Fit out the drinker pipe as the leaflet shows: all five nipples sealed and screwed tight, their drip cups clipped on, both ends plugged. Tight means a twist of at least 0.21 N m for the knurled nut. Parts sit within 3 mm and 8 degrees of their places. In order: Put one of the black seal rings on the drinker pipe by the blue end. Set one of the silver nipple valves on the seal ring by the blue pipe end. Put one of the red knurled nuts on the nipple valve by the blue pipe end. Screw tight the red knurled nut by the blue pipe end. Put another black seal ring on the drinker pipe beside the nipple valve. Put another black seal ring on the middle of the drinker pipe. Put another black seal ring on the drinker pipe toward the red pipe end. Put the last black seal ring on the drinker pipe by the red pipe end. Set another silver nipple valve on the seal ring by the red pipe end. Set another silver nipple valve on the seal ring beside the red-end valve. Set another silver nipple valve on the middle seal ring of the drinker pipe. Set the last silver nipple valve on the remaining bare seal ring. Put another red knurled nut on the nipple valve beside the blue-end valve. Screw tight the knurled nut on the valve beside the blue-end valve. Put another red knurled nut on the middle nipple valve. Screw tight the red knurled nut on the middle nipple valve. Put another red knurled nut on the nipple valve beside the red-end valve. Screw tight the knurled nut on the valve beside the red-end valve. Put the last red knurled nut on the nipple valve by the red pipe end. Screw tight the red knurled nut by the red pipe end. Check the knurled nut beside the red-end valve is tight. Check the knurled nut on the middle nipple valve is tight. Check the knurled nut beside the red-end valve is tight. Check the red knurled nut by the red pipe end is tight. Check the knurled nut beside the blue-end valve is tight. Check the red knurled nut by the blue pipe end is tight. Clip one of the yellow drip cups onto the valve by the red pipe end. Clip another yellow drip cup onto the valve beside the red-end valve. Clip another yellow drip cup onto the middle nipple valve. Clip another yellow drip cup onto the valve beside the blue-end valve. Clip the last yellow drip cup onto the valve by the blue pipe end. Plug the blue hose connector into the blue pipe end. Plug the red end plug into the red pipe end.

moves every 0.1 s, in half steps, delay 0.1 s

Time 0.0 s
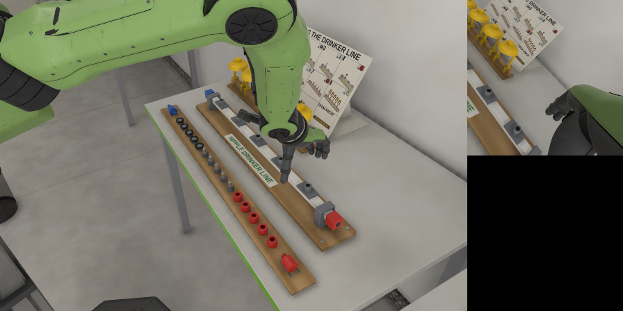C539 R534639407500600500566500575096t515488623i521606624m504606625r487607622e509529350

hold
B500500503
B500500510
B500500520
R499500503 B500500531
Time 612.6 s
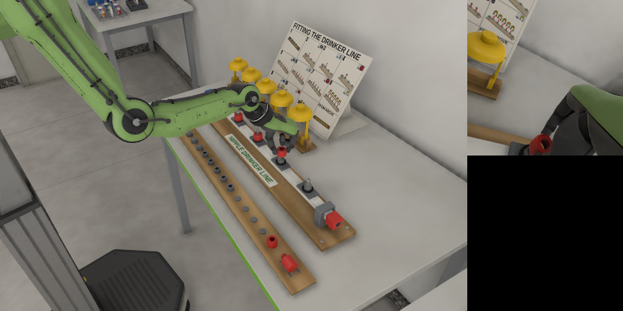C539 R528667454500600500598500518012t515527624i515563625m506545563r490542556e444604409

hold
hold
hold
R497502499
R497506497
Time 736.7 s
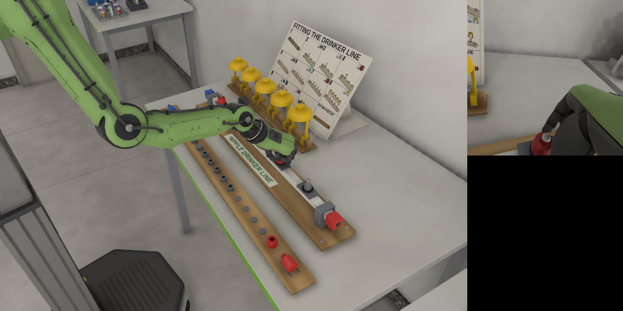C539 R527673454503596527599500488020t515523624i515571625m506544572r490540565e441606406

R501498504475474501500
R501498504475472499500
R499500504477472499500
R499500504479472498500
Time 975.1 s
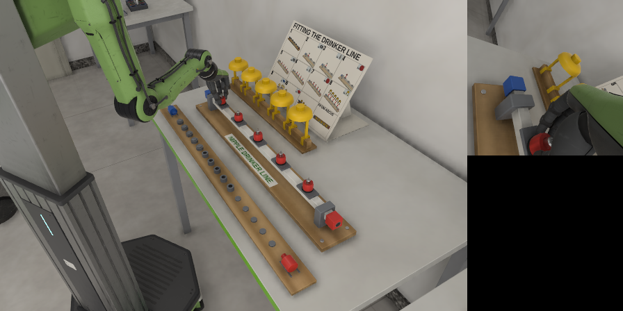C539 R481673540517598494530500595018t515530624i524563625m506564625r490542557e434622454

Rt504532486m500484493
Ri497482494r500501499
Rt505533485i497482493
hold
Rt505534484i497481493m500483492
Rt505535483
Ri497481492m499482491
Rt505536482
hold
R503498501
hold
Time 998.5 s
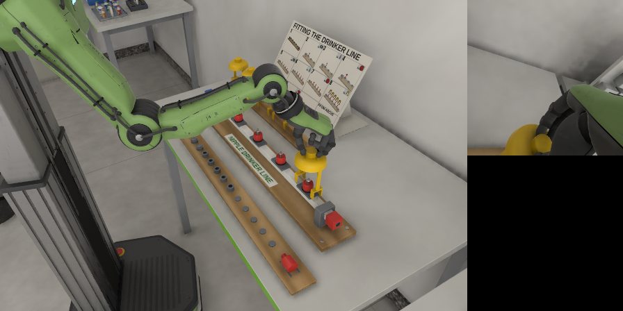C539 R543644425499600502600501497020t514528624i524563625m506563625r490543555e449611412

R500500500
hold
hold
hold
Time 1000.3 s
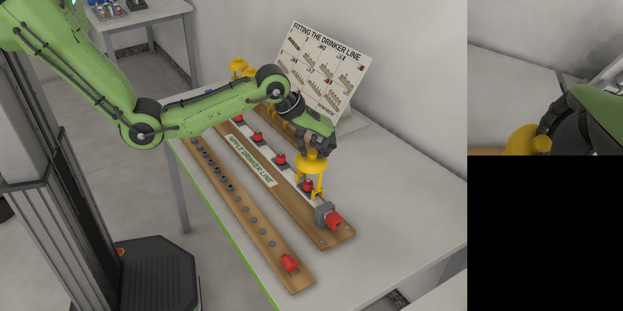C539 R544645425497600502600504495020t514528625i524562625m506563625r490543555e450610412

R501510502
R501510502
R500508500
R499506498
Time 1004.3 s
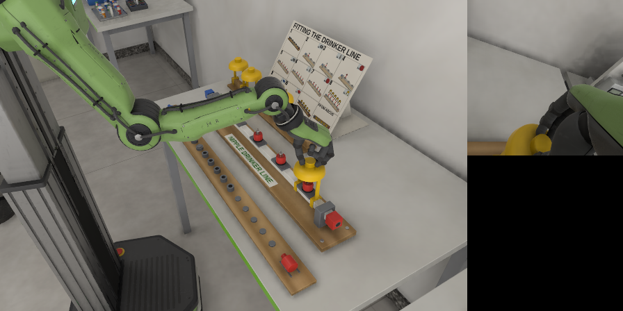C539 R543653426497600501600503497020t514528625i524562625m506563625r490543555e449611413

R501510497
R501512497
R499514496
Rm500495498
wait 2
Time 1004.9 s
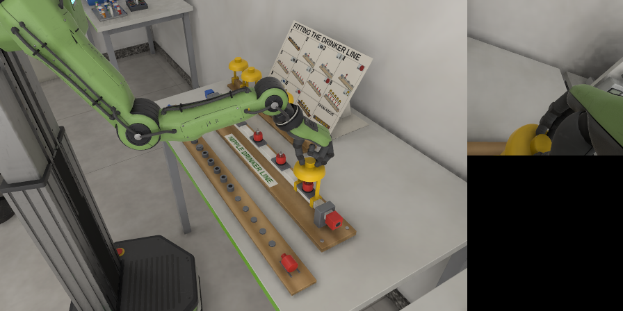C539 R543653426497600502600503497020t514528625i524562625m506563625r490543555e449611413

R501512496
R501508496
R501504496
R501502496
R501498496
R501496496
hold
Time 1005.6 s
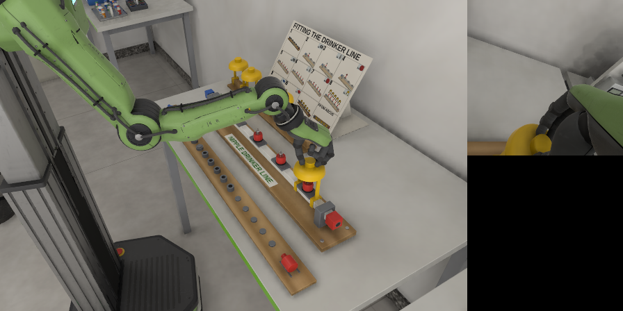C539 R543653426497600501600503497020t514528625i524562625m506563625r490543555e449611413

hold
Rt500508498i499496499m500497499
Rt499500500i500499500m500499500
Rt500498500i500501500m500501500
Rt500498500i500503500m500503500
Rt500497500i500504500m500504500
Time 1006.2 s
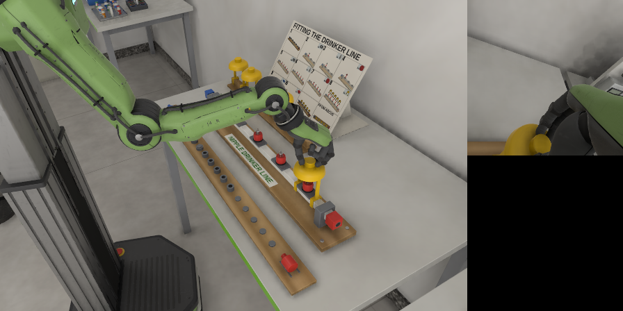C539 R543652425497600501600503497023t515526625i524564625m507563625r490543555e449611412

Rt500493500i500508500m500508500r500499502
Rt500492499i500510500m500510500r500499505
Rr500499506
Rr500499505
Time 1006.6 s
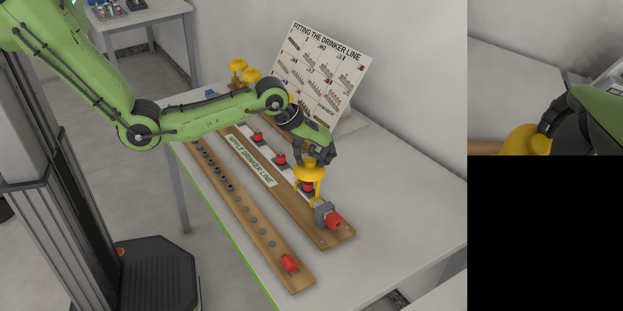C539 R543652425497600501600503497038t515519625i524572625m507572625r490542558e449611412

Rt501500500r500499505
Rm500501500r500498504
Rr500499503
hold
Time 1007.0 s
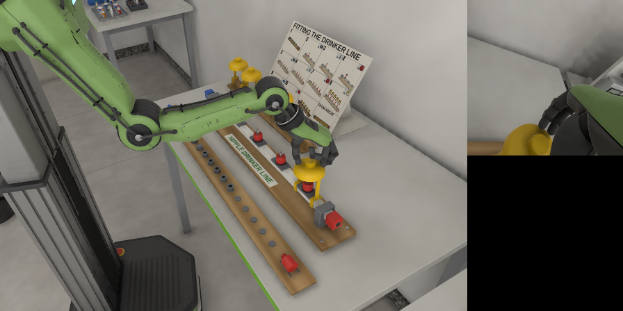C539 R543652425497600501600503497044t515517624i524576625m507576625r490541565e449611412

hold
R500488500
R500476500499500498500
R500464500499498496500
R498464501499498496500
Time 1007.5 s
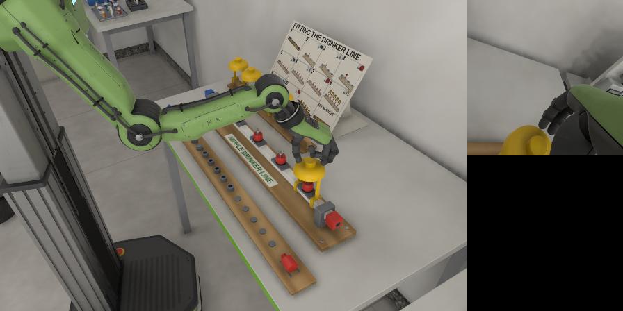C539 R543650425497600501600503497044t515517624i524576625m507576625r490540566e449611412

R498468501
R498476501499500498500
R501486502
hold
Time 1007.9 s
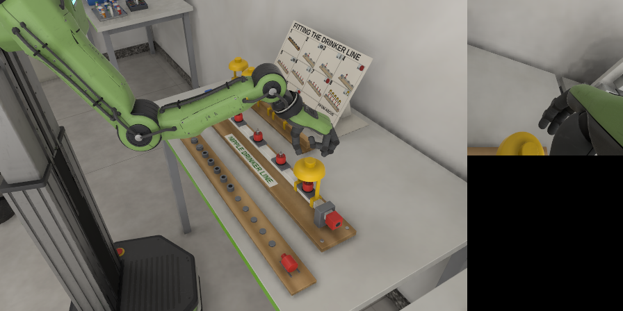C539 R543643425500600501600500498044t515517624i524576625m507576625r490540566e449611412

hold
R500500500
hold
B500500505
B500500513
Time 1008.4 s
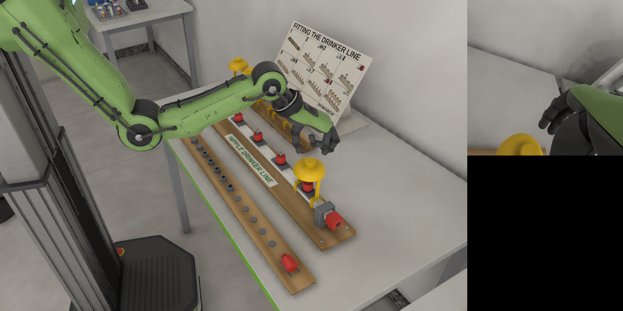C539 R543643425500600500600500498044t515517624i524576625m507576625r490540566e449611412

B500500523
R501500504 B500500533
B500500542
B500500551
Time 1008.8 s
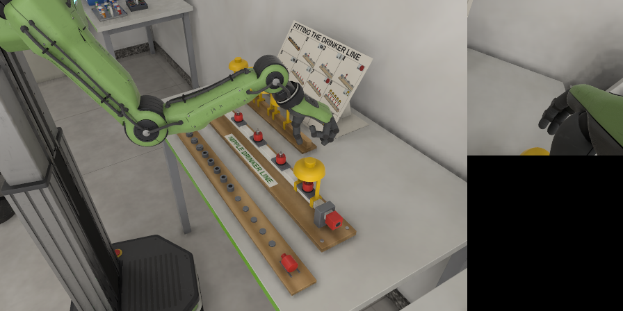C539 R545643437500600501600500505044t515517624i524576625m507576625r490540566e451611416

B500500558
B500500565
R499500503 B500500571
B500500577
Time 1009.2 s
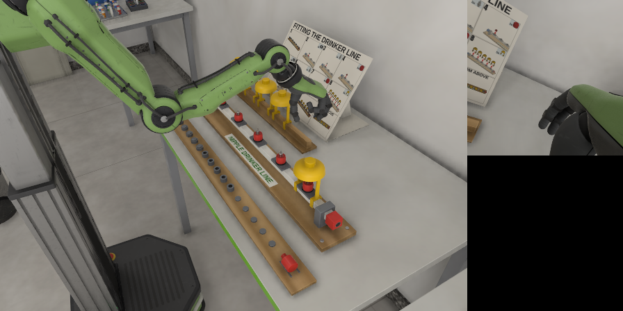C539 R545643465499600501598500522044t515517624i524576625m507576625r490540566e456611427

R499500503500498500500 B500500581
B500500584
B500500586
B500500587
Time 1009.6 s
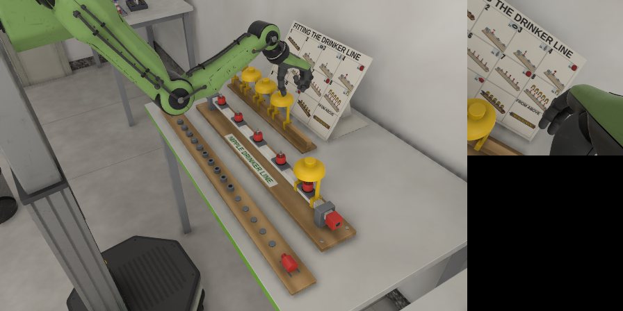C539 R538643502499600500589500545044t515517624i524576625m507576625r490540566e460611445

B500500586
B500500585
B500500583
B500500580
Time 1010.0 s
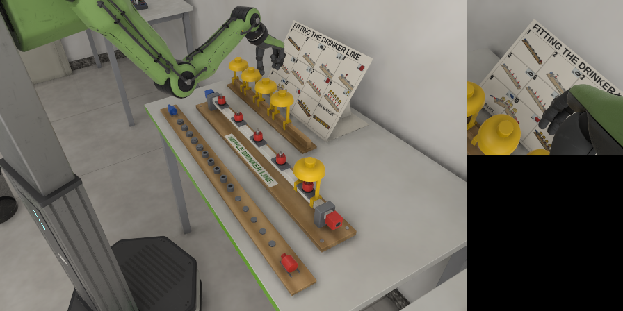C539 R521643539499600500576500565044t515517624i524576625m507576625r490540566e460611464

B500500575
B500500568
B500500562
B500500555
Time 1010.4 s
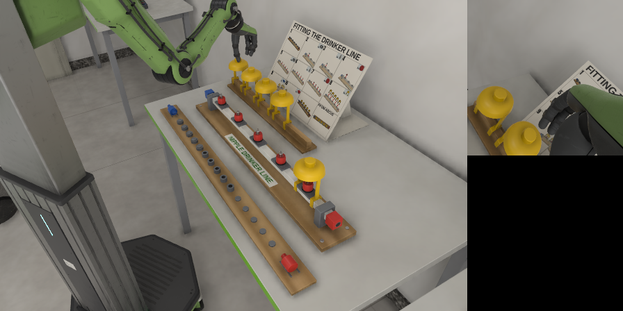C539 R501643566499600500561500580044t515517624i524576625m507576625r490540566e456611481

B500500547
B500500538
R502500499 B500500529
R501498497500502500500 B500500519
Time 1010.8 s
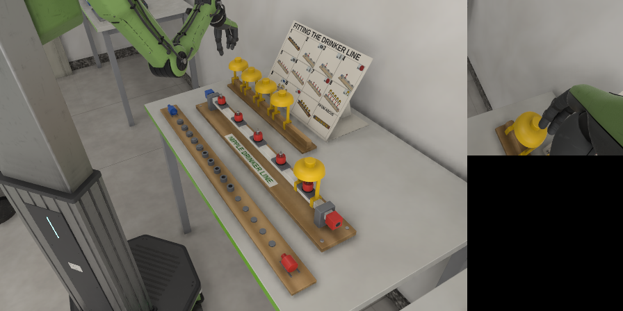C539 R485643580500600500550500587044t515517624i524576625m507576625r490540566e451611491

R501498497 B500500510
R501500497
hold
hold
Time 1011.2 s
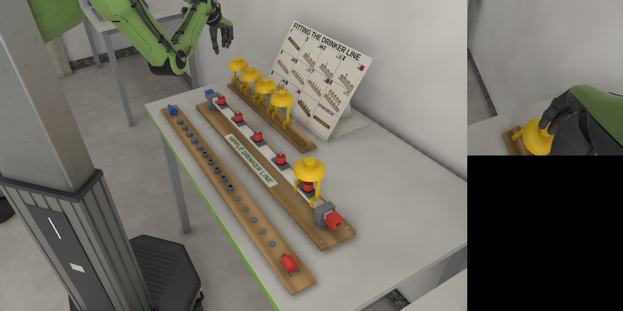C539 R482643582499600500548500588044t515517624i524576625m507576625r490540566e450611493

hold
R511502488500506500500
R523504474500510500500
R538508461500516500500
R544508453500520500500
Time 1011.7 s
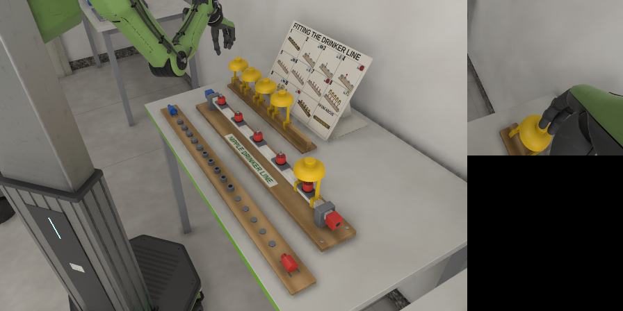C539 R484643580500600500551501586044t515517624i524576625m507576625r490540566e451612491

R554508444500526500500
R560508436500528500500
R563508432500532500500
R563508432500532500500
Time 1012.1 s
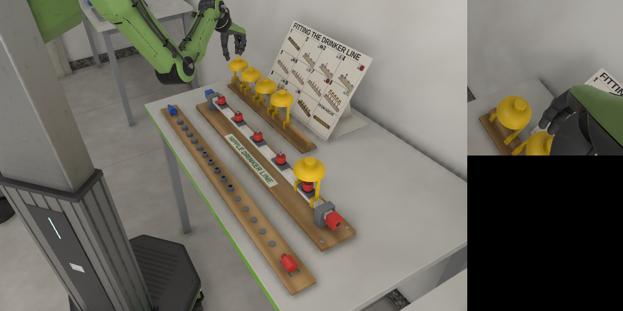C539 R495645569499600500565500576044t515517624i524576625m507576625r490540566e458613482

R561508433500532500500
R559508434498532501500
R556508437498534501500
R556506439500534500500
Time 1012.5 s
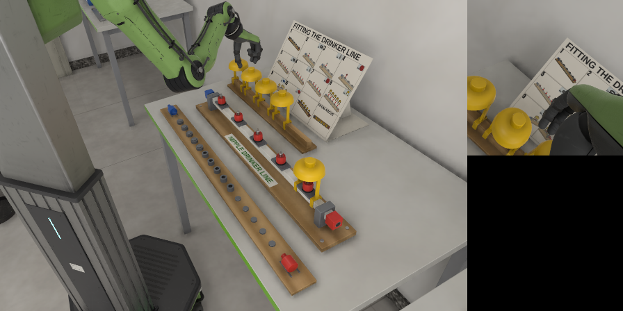C539 R507647555499600500581501559044t515517624i524576625m507576625r490540566e465612471

R553506442500534500500
R553506442500532500500
R552508444497532499500
R551508447498532501500
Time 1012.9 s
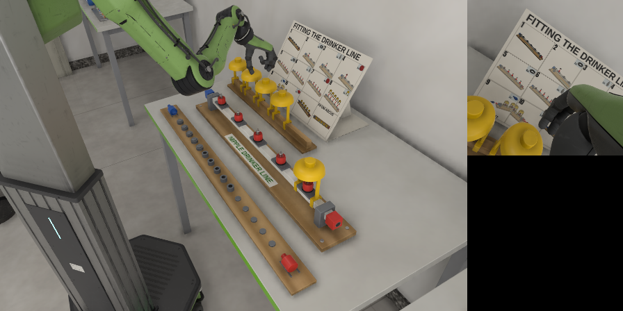C539 R518648543499600500593501537044t515517624i524576625m507576625r490540566e472610464

R548506452500534500500
R545508455500532500500
R540508460500528500500
R533512465500524500500
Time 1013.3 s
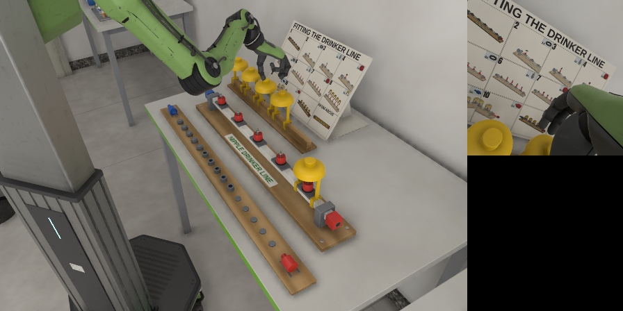C539 R527650534499600500599501515044t515517624i524576625m507576625r490540566e477607460

R527520471500516500500
R519526480500508500500
R511526488500500500500
R505518494500496500500
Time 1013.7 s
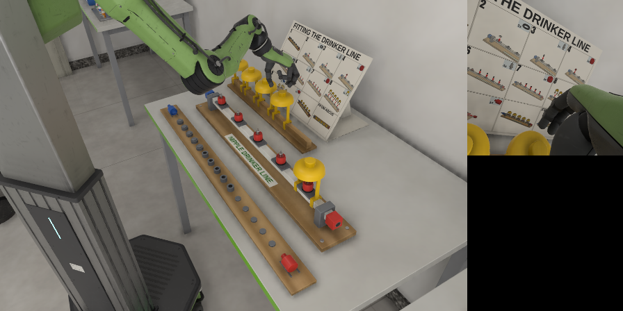C539 R533654528499600500600501503044t515517624i524576625m507576625r490540566e479605458

R501510497
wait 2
R498500501
hold
R499506496
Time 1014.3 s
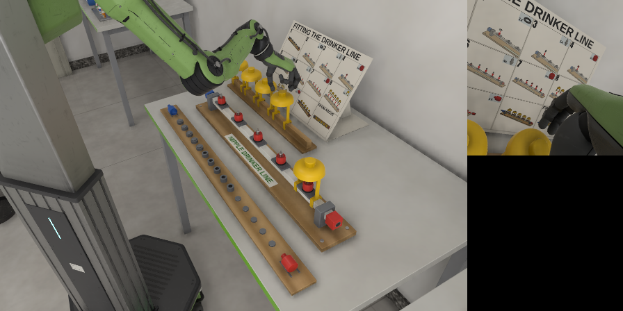C539 R534657527499600500600501504044t515517624i524576625m507576625r490540566e479606458

R500510494500498500500
R500514494
R501514497500496500500
R499514498500496500500
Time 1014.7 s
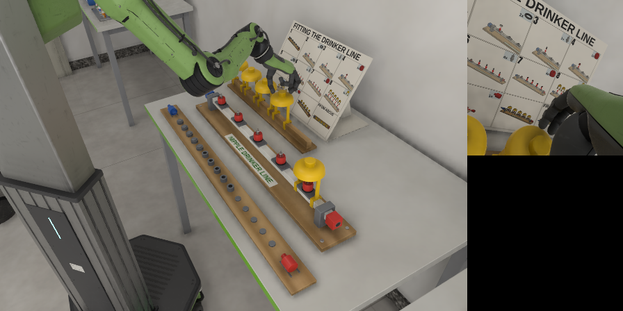C539 R534659526499600500600501505044t515517624i524576625m507576625r490540566e478606457

R499512498500496500500
hold
R500504500500498500500
hold
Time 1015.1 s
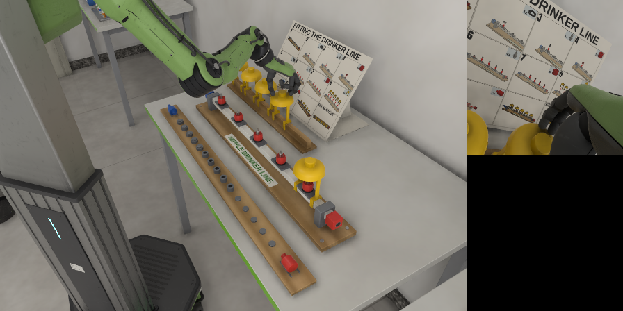C539 R534661526500600500600500508044t515517624i524576625m507576625r490540566e478606456

hold
Rt500504500i500496500m500497501
Rt500512500i500488500m500489500
Rt500508500i500492500m500492500
Rt500507498i499499499m500498499r500500499
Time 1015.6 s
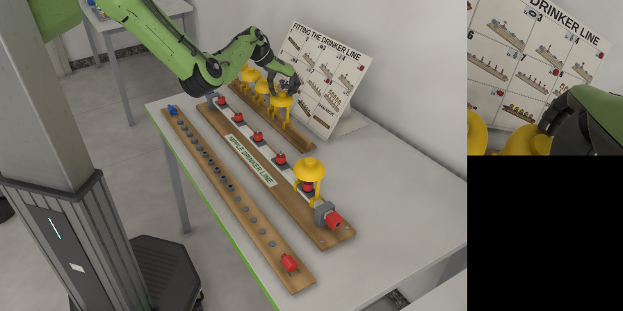C539 R534661526500600500600500508036t515521624i524571625m507573625r490540566e478606456

Rr500500498
Rt500503499
hold
Rr500500499
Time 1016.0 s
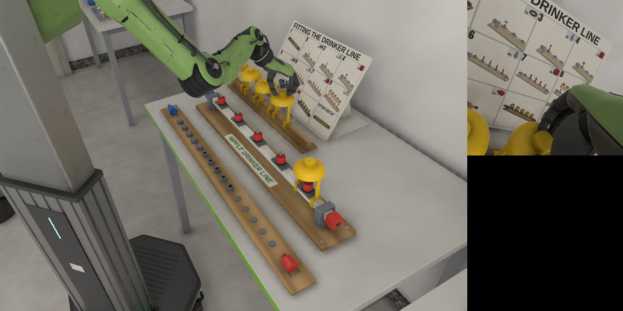C539 R534661526499600500600500508030t515526623i523570624m507570624r490540564e478606456

hold
hold
R502500499
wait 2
R502498499500502500500
hold
R504498501
hold
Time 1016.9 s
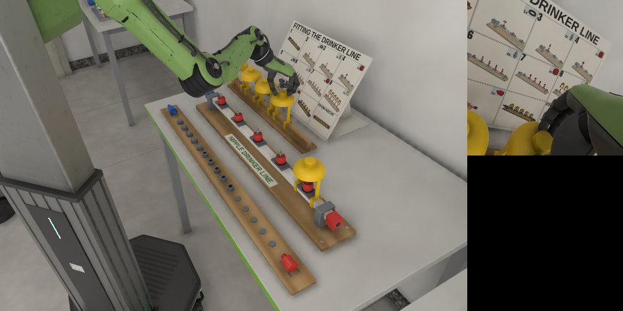C539 R534661526499600500600501507030t515526623i523570624m507570624r490540563e478606457

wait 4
Rm500501500
Rt500497501i500502501m500503501r500500501
Rt500493501i501505501m500505501r500500502
Rt500492501i501505501m500505501r500500503
Rr500500502
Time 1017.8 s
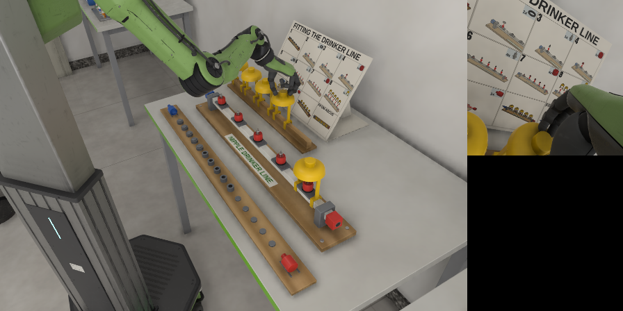C539 R534661526499600500600501507035t515523624i523573625m507573625r490540564e478606457

Rm500502500
Rm499502500
hold
Rm499500500
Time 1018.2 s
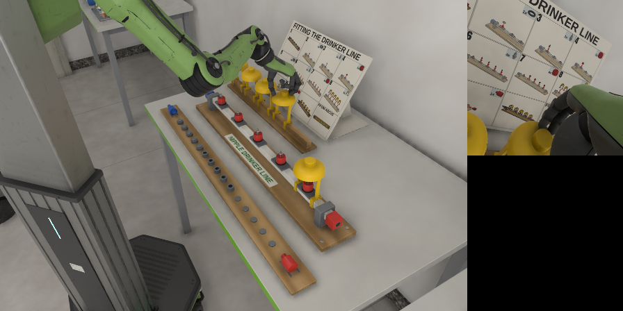C539 R534661526500600500600500507044t515518625i524576626m506577625r490540566e478606457

Rm500499500
hold
Rm501499500
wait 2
R500498500
R500498500500502500500
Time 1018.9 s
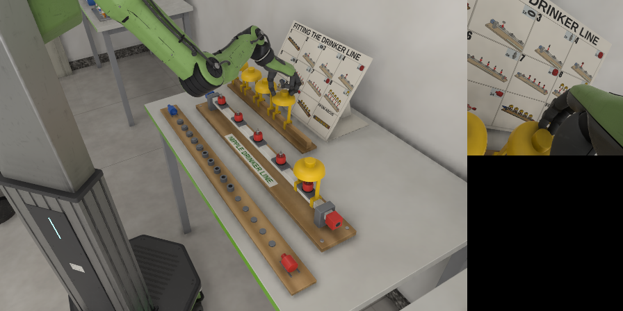C539 R534661526500600500600500507044t515517625i524576626m507576625r490540566e478606457

R498496501
hold
R497498499
hold
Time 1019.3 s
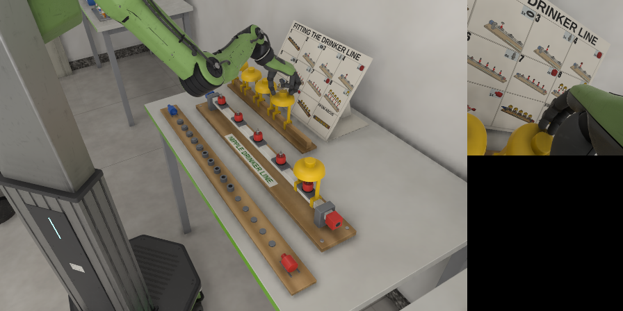C539 R534660526499600500600501506043t515517625i524576626m507576625r490540566e478606457

hold
hold
Rt500509500i500491500m500492500
Rt500505499i500497499m500498499
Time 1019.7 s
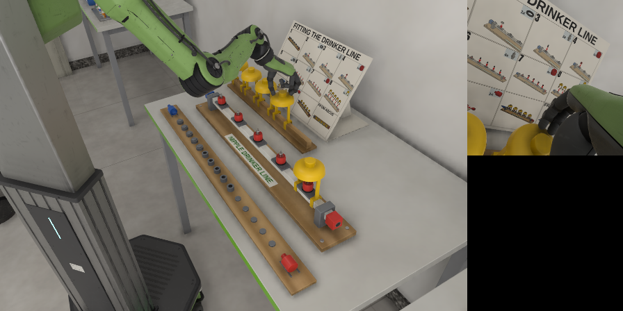C539 R534660526500600500600500506043t515517625i524576626m507576625r490540566e478606456

Rt501518496i499491498m499492498r500500498
R500500500t500504500i500494500m500496500r500500499
Ri500497501m500497501r500500501
Rt500494501i500503500m500497501r500500501
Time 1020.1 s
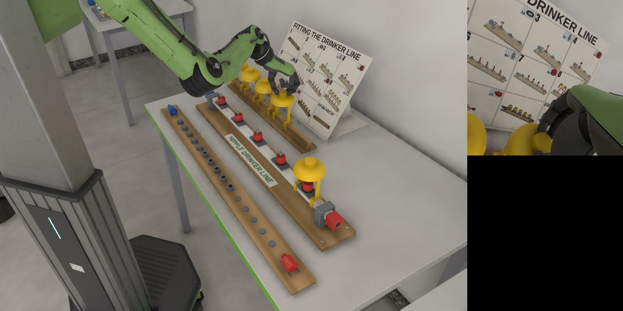C539 R534660526500600500600500506023t515530623i524567625m506568624r490540565e478606456

Rt501505499i499496499m500498500
Rt502521494i499488497m500491497r500500497
Rt504535486i498480494m499485493
Rt503531487i498484494r500500497
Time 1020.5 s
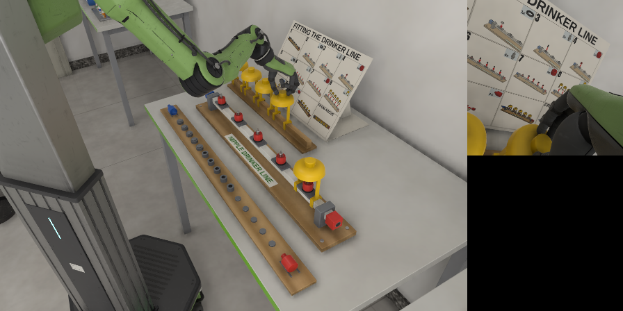C539 R534660526500600500600500506021t515530624i524565625m506566625r490540565e478606456

Rt503527489i497485495r500500497
Rt502524491i497486496m500487495
Rt502521493i498488497m500490496r500500497
R500496500t501516494i499490497m500492497r500501497
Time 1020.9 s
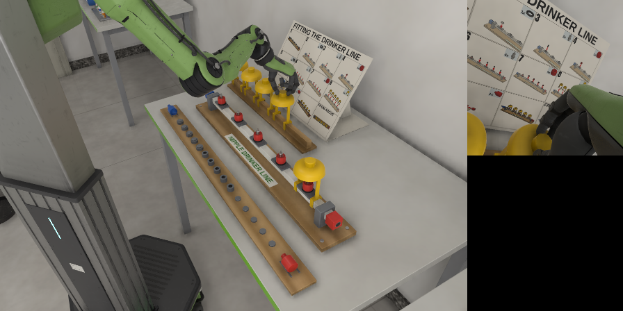C539 R534660526500600500600500506019t515531624i523564625m505566624r490540561e478606456

R501488502t501513496i499492498m500494498
R499482503497500499500t501510497i499493498m501495498r500501497
R499480503t501509498i499494499
R498486501t501509498m500495499r500501498
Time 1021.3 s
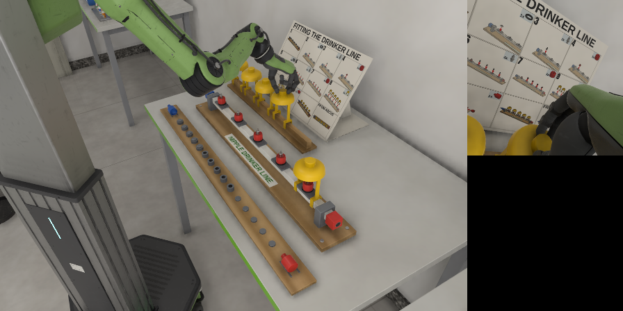C539 R534658526500600500600500506020t515530624i524564625m506566625r490541558e479606457

hold
Rt501509498i499495499m500496499r500501499
R500500500t501508498i499496499m500498499
Rt501506498i499497498
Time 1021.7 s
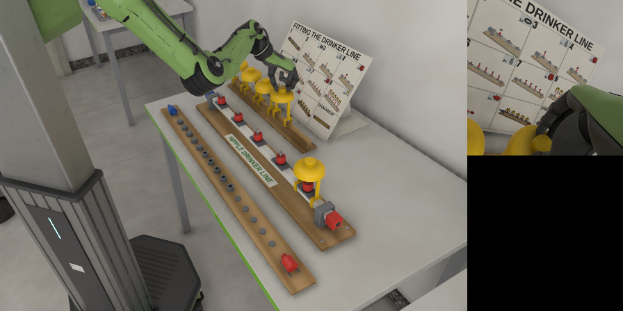C539 R534656526500600499600500506021t515529624i524564626m506565625r490543556e479605457

Rt500504499i500498499m500499499r500500501
Rt500505499m500498499r500499502
Rt501509498i499495499m500496499
Rt502516496i498492498m500493498r500500501
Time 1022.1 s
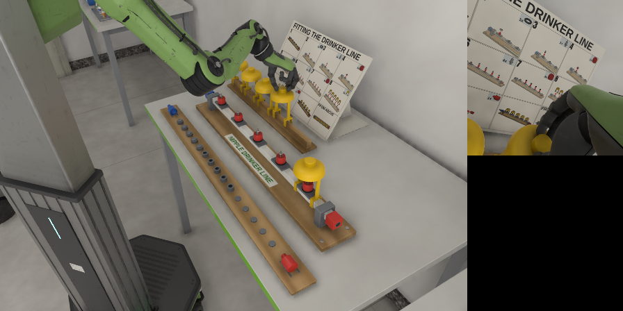C539 R534656526500600499600500506022t515529624i524564625m506566625r490542556e479605457

Rt502517495i498491497m500492497r500501500
Rr500501499
Rt501514496
Rt501512497i499492498m500494498
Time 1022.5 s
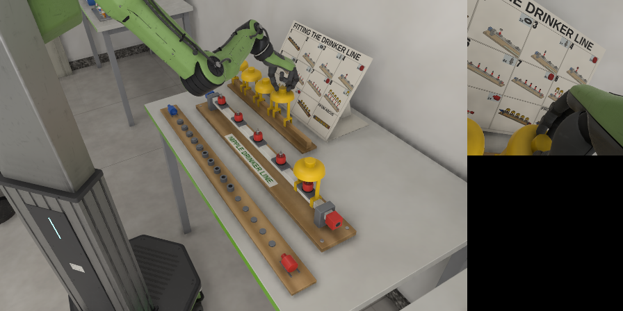C539 R534656526500600499600500506020t515530624i523564625m506566625r490543557e479605457

Ri499493498r500500499
Rt501512497
Rt501511497i499494498m500495498
Rt501510498m500495499
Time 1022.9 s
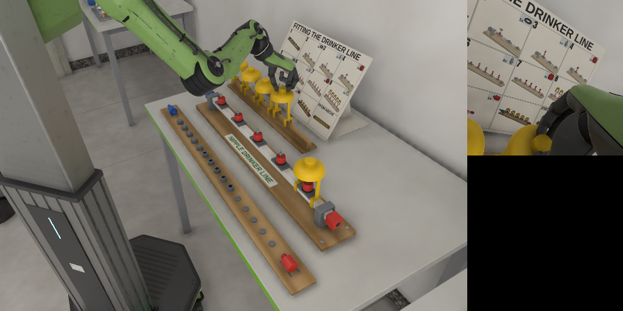C539 R534656526500600499600500506020t515529624i523564625m506566625r490543556e479605457

Rt501509498i499495499m500496499
hold
hold
Rt501508498i500495499m500497499
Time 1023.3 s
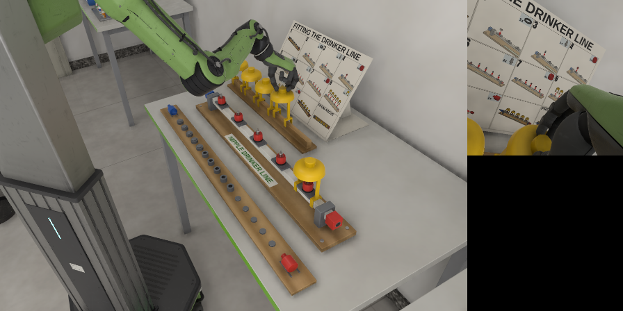C539 R534656526500600499600500506021t515529624i523564625m506566625r490543556e479605457

Rt501506498i500496499m500498499r500500501
Rt501505499i500497499m500499500
Rr500499502
Rt501506499i499496499m500497499r500499502
